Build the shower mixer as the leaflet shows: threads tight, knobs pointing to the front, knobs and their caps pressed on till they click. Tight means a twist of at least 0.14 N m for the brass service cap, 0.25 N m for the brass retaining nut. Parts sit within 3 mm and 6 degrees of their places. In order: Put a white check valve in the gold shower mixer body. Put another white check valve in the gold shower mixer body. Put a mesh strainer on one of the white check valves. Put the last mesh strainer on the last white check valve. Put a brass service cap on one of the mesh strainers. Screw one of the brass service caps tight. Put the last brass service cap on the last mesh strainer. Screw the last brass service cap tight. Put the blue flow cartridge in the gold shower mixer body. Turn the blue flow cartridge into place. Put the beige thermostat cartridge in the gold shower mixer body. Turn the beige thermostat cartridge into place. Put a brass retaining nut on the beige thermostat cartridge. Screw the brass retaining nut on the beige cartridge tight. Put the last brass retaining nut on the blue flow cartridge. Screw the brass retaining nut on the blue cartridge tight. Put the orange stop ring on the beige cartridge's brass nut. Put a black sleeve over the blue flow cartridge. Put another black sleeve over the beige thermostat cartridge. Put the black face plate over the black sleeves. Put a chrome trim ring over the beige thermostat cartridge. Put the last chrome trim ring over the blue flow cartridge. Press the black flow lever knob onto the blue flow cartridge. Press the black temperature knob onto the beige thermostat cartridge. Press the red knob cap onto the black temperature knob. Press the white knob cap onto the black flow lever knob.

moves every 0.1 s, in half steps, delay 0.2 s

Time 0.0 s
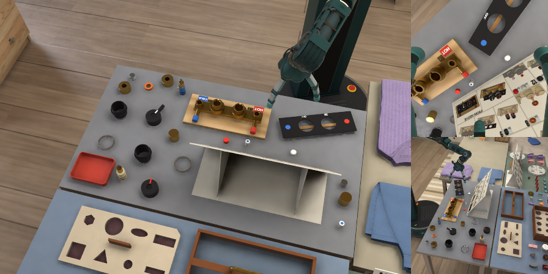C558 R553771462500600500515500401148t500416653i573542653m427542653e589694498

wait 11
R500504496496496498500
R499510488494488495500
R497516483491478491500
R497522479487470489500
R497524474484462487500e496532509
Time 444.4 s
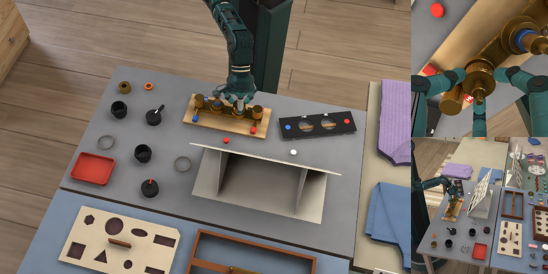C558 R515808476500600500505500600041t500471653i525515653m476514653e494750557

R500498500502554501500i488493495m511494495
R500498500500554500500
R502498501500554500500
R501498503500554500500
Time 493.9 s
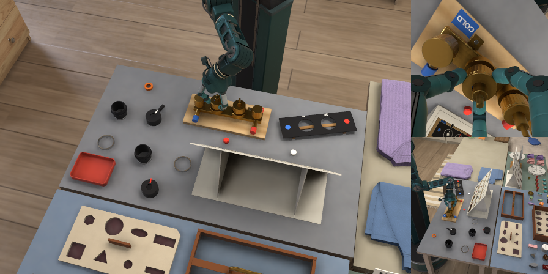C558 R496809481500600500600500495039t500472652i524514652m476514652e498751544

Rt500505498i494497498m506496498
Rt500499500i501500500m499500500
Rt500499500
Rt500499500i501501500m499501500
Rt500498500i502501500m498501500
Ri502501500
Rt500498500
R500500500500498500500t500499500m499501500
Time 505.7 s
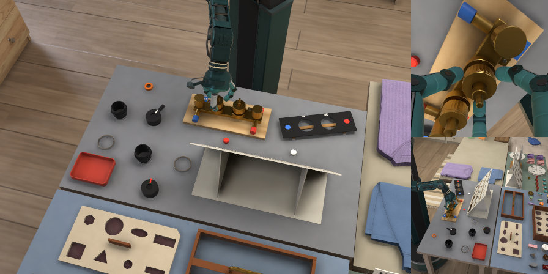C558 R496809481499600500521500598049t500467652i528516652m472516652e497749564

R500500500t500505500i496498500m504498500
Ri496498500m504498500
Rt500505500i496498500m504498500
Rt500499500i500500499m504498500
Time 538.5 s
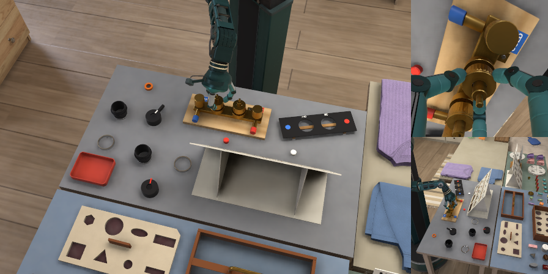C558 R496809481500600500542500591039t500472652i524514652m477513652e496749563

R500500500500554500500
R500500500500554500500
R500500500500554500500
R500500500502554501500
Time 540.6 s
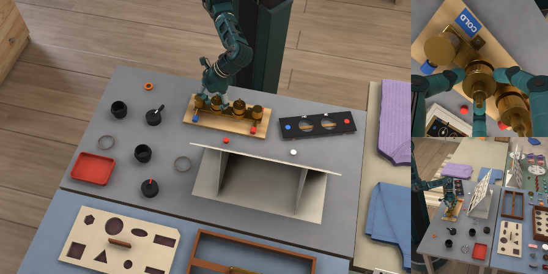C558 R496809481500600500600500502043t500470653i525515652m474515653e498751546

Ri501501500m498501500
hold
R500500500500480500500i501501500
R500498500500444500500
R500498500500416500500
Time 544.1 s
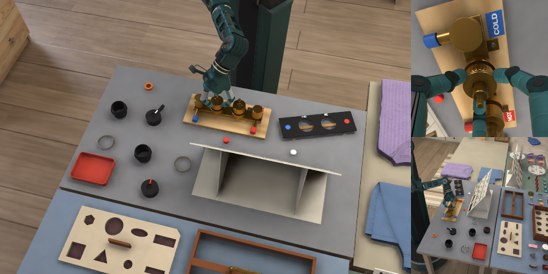C558 R496809481500600500587500549039t500473652i525514652m476514652e496751554

R500498500501554498500
R500498500503544499500
R502500501500496500500
hold
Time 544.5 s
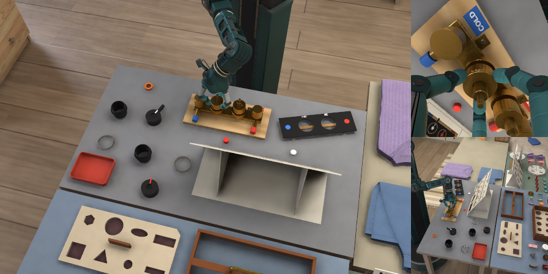C558 R496809481500600500599500513039t500473652i525514652m476514652e497751548

hold
hold
hold
hold
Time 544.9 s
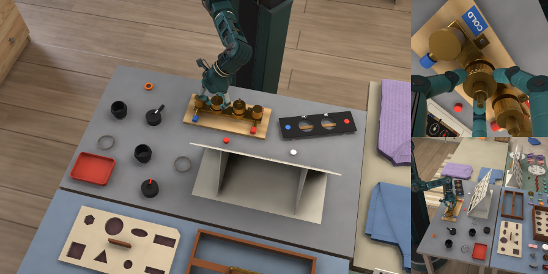C558 R496809481500600499599500515039t500473652i525514652m476514652e497751548

Rt500519492i477486488m523487488
Rt500521491i474485486m526485486
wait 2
R500500500500504500500
R500500500500510500500
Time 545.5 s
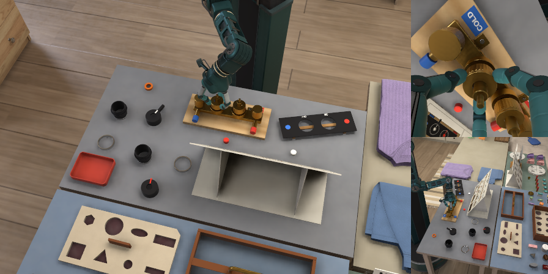C558 R496809481500600500599500514038t500473652i524514652m477513652e497751548

R500500500500512500500
R499500502500512500500
hold
hold
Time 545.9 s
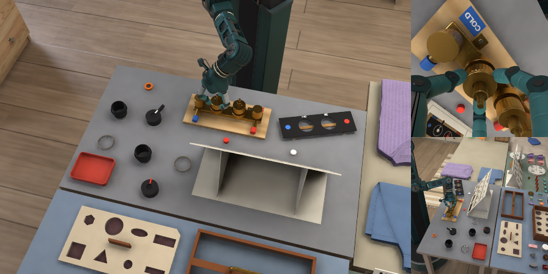C558 R496809481500600500600500509038t500473652i524514652m477513652e497751547

R502500501500504500500
hold
hold
Rt500516493i480488490m520488490
Rt500506498i493496497m507496497
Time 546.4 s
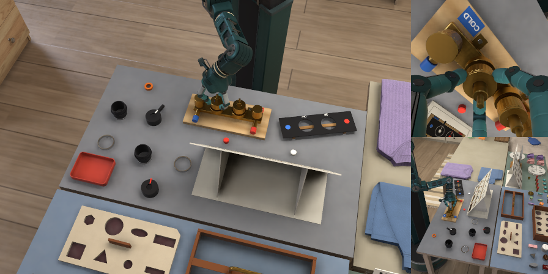C558 R496809481500600500600500507038t500473652i524514652m477513652e498751547

Rt500499500i501500500m499500500
R499500502t500499500
Rt500498500i501501500m499501500
Rt500498500i502501500m499501500
R500500500t500498500i502501500m498501500
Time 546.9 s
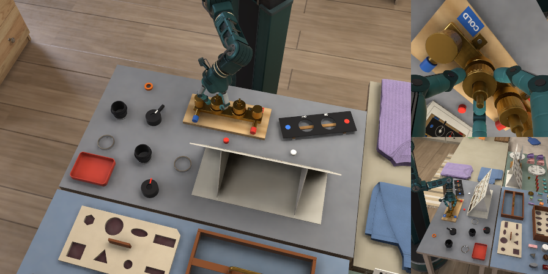C558 R496809481500600499600500506043t500470652i526515652m475515652e498751547

hold
hold
Rm499501500
Rt500499500
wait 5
R500502500
Ri501500500
hold
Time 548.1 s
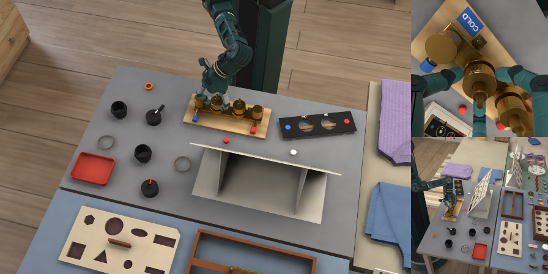C558 R496809481500600500600500506048t500467652i528516652m472516653e498751547

hold
R500488500500498500500
R500472500500496500500
R499450502500490500500
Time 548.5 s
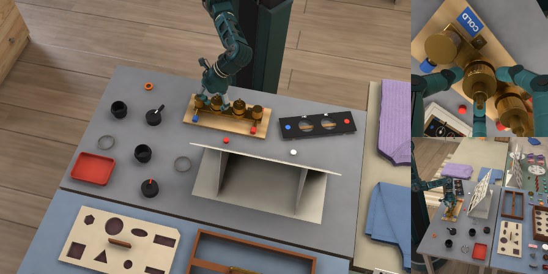C558 R496809481500600500600500506049t500467652i529516652m472516653e498751547

R496436503500488500500
R483440507500492500500
R464454513
R440476521503502499500
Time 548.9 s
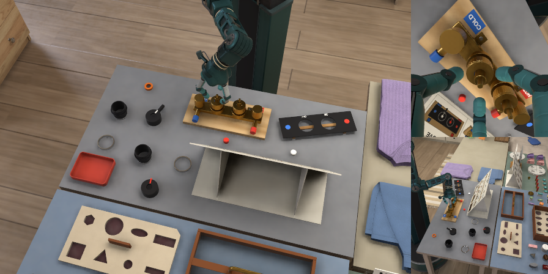C558 R495798481500600499599500512049t500467652i529517652m472516653e497751547

R426494528502508501500
R418504530500510500500
R417508532499510502500
R420512536499512502500
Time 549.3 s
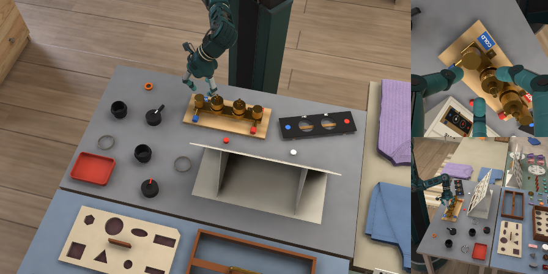C558 R482794486500600500600500509049t500467652i529517652m472516653e497751551

R422518539499512502500t500501500i499499500
R422524539499512502500t500503499i496498499m505497499
R424530540501512503500t500501500i499499500m501499500
R426532541501512503500t500503499i497498499m504498499
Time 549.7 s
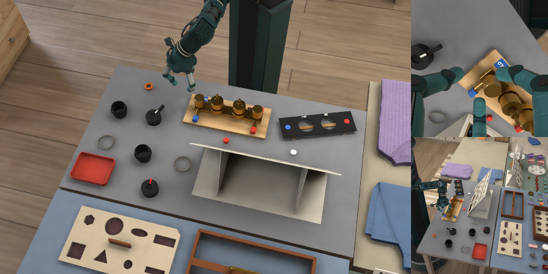C558 R466797494501600499600499502048t500468652i528516652m472516653e500750556

R427532539499512502500t500506498i493496498m507496497
R427532539499512502500t500501500i499499500m502499500
R425532538501512503500t500503500i496498499m505497499
R428534538502514501500t500497502i503502502m496502502
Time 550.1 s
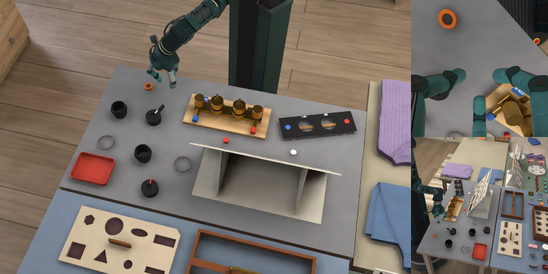C558 R450803502501600499600499493037t500472651i523513651m478513651e503750556

R431540535500512500500
R442548531499508502500
R456554525501506503500
R477548515
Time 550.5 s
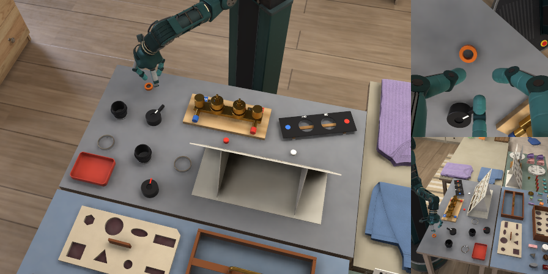C558 R435811510501600499599498485041t500470653i525514652m476514652e502751551

R492534507
R499516502
hold
R500500500
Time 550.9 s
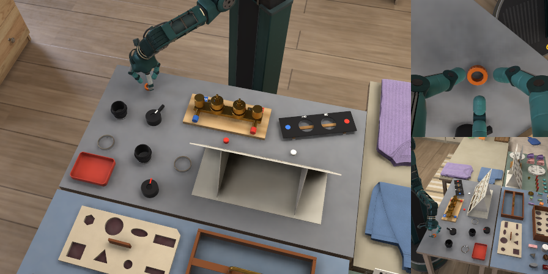C558 R431819513501600500598499483042t500470653i525515653m475515652e500751549

hold
hold
R500504500
R498510499
R496512498
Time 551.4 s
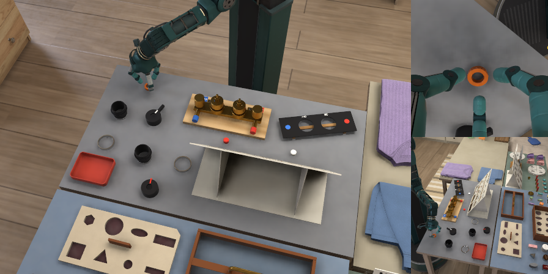C558 R431820513500600500598500483042t500470653i525515653m475515652e500751549

R498512499
R500512500
R502512501
R500508500
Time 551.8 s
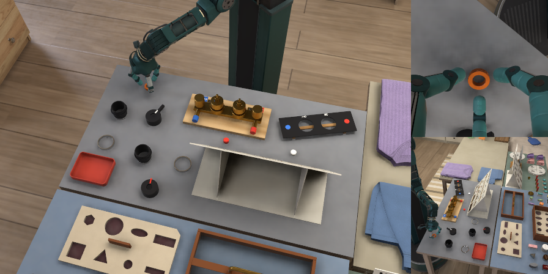C558 R431822512500600500598500483042t500470653i525515653m475515652e500751548

R500506500
R498504499
hold
R499504502
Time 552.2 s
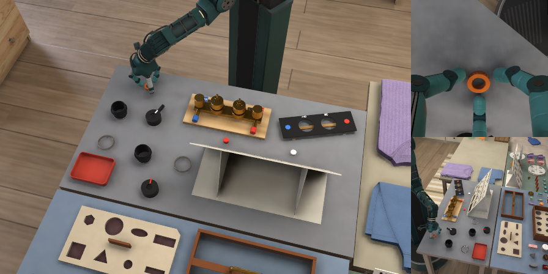C558 R431824512500600500598500483042t500470653i525515653m475515652e499751548

R499504502
R500504500
R500500500
hold
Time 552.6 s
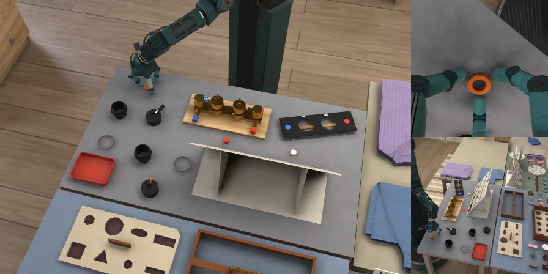C558 R430824513500600500598500482042t500470653i526515653m475515652e499751548

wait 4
R501500498
Rt500504500i497498500m502499500
Rt500506500i495497500m504498500
hold
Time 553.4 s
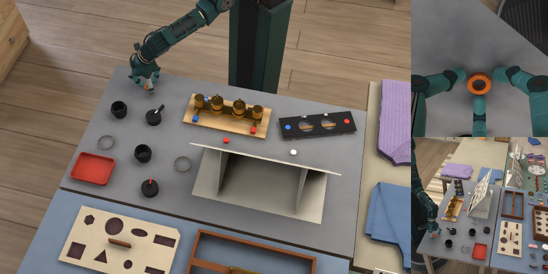C558 R431824512500600500598500483043t500470653i526515653m475515652e499751548

Rt500506500i495497500m504497500
Rt500506500i495497500m504497500
Rt500506500i495497500m504498500
Rt500502499i498499499m502499499
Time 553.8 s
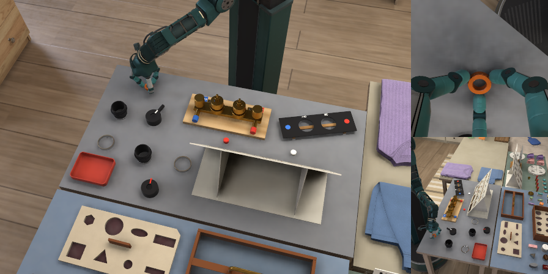C558 R431824512500600500598500483031t500477653i520512653m479512653e499751548

Rt500504497i494497497m506497497
Rt500507496i491495495m509495495
hold
hold
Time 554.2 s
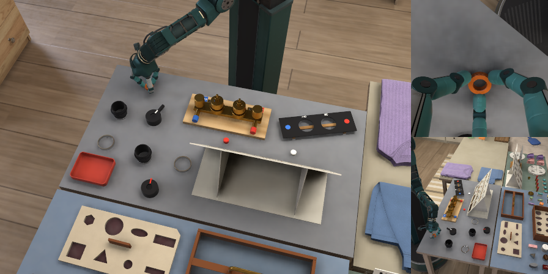C558 R431824512500600500598500483028t500479652i519511653m480511652e499751548

R500494500m508496497
R500486500
R501482498
R501482498
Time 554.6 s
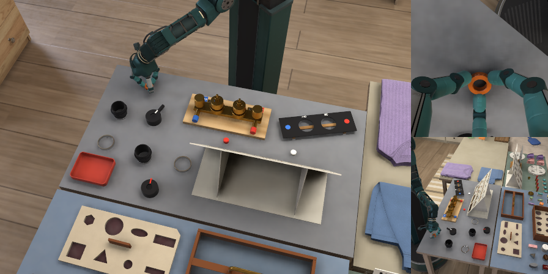C558 R431824512500600500598500482027t500479652i519511652m480511652e499751548

R501478498
R505472498
R525466486500494500500
R546462471500488500500
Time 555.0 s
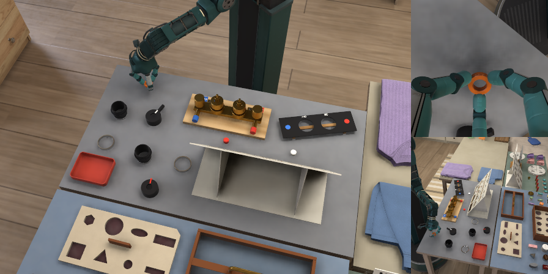C558 R431819512500600500598500482027t500479652i519511652m480511652e500751548

R563460460500484500500
R569462456500482500500
R573462456500480500500
R573460456499480497500
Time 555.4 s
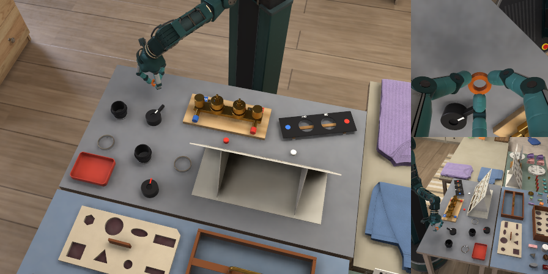C558 R441811506499600500600501491027t500479652i519511652m480511652e503750552

R577462458499478497500
R579466459499478497500
R582470461501476498500
R583470463501476498500
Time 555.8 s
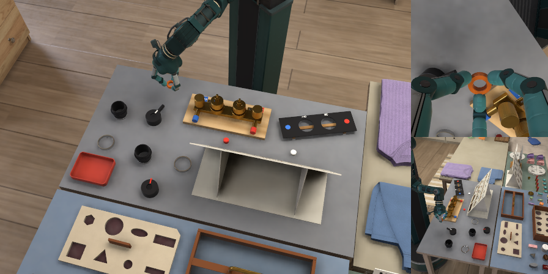C558 R456803497499600500600501506027t500479652i519511652m480511652e503750557

R581470462499474497500
R578470461499474497500
R580474462501476498500
R585480464501478498500
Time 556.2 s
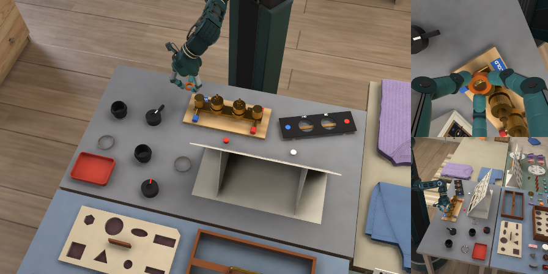C558 R473797490499600500597501524027t500479652i518511652m480511652e500750559

R589490469499480497500
R592498472499482497500
R596502474501482498500
R596500474501482498500
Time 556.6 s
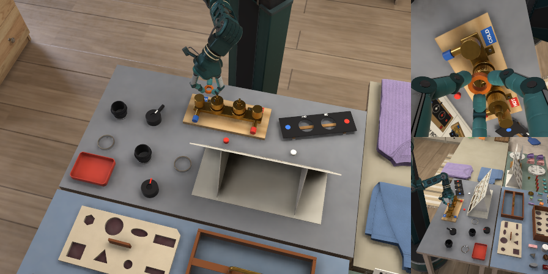C558 R491793483499600500592501538027t500479652i518511652m480511652e497751554

R591500474501484498500
R580502475499486497500
R552510481499490497500
R524516492
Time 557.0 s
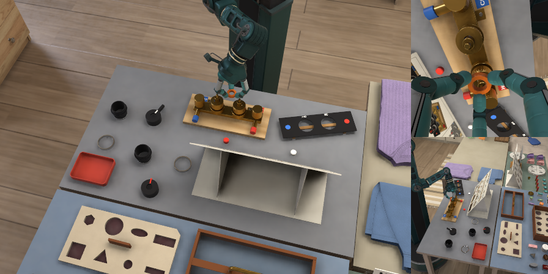C558 R510794478499600500587501549027t500479652i518511652m480511652e498751546

R505512498
R500504500
hold
hold
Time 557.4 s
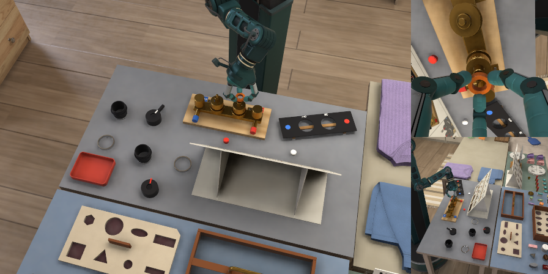C558 R515796476500600500586500552027t500479652i518511652m480511652e500751543

hold
R500504500
R498508499
R497510501
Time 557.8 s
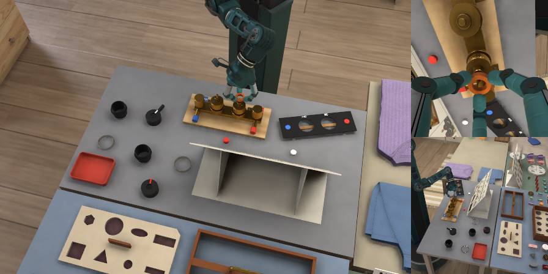C558 R515796476500600500586500552027t500479652i518511652m480511652e500751543

R497510501
R500510500
R500510500
R500510500
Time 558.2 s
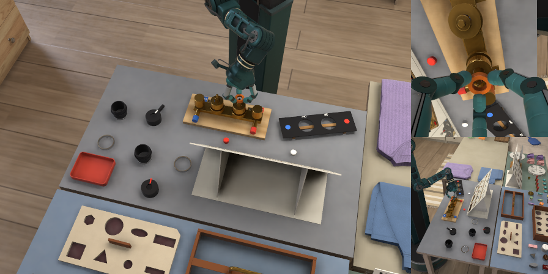C558 R515798476500600500586500552027t500479652i518511652m480511652e499751543

R499510502
hold
R500502500
hold
